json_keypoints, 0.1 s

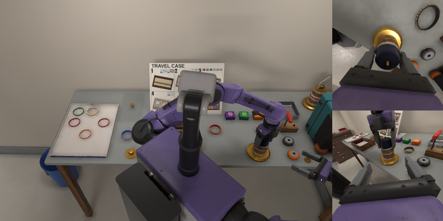R 584 -179 877, -8 97 -21, 100 8 0, 94. L 567 -3 858, 0 1 -100, 97 -26 0, 68. Base. Camera -271 -296 1858, 44 55 -71, 76 -65 -2
{"right": {"points": [593.2, -295.8, 901.7, 526.7, -183.5, 876.8, 640.3, -174.1, 876.8]}, "left": {"points": [567.3, -3.8, 978.2, 609.6, -14.5, 858.2, 525.0, 8.1, 858.3]}, "base": [0.0, 0.0, 0.000]}

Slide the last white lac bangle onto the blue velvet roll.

{"right": {"points": [592.9, -295.9, 901.7, 526.4, -183.6, 876.9, 640.0, -174.2, 876.8]}, "left": {"points": [567.3, -4.0, 972.0, 609.2, -14.5, 852.0, 525.7, 7.8, 852.0]}, "base": [0.1, 0.0, 0.000]}
